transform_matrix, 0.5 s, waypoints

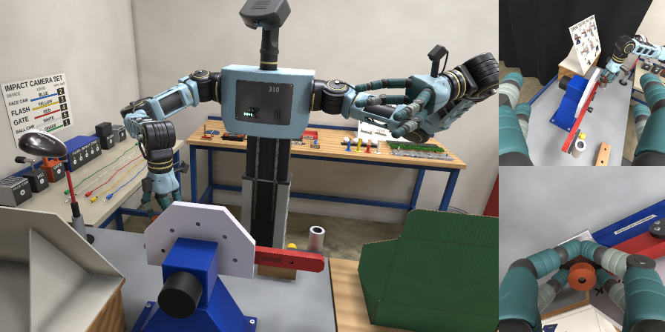R 544 -171 1052, 0 -1 -100, 38 93 -1, 0, tips 19 -6 127, 19 4 126, -19 20 131, -19 -20 131. L 542 305 1379, 39 -87 -30, -87 -45 20, 112, tips 18 66 131, 19 -66 131, -19 -66 131, -19 66 131. Base. Camera 1203 191 1513, -90 -19 -39, -22 97 4
right matrix: -0.925 0.380 0.001 0.544 0.380 0.925 -0.007 -0.171 -0.004 -0.006 -1.000 1.052; gripper: 0.000; thumb: 0.019 -0.006 0.127; index: 0.019 0.004 0.126; middle: -0.019 0.020 0.131; ring: -0.019 -0.020 0.131
left matrix: 0.306 -0.870 0.388 0.542 -0.184 -0.454 -0.872 0.305 0.934 0.195 -0.299 1.379; gripper: 0.112; thumb: 0.018 0.066 0.131; index: 0.019 -0.066 0.131; middle: -0.019 -0.066 0.131; ring: -0.019 0.066 0.131
base: 0.000 0.000 0.000

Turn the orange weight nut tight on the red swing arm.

right matrix: -0.931 -0.366 0.004 0.544 -0.366 0.930 -0.006 -0.185 -0.002 -0.007 -1.000 1.053; gripper: 0.034; thumb: 0.019 -0.025 0.131; index: 0.019 0.026 0.131; middle: -0.019 0.026 0.131; ring: -0.019 -0.027 0.131
left matrix: 0.306 -0.869 0.388 0.542 -0.184 -0.454 -0.872 0.305 0.934 0.196 -0.299 1.379; index: 0.019 -0.066 0.130; middle: -0.019 -0.067 0.131
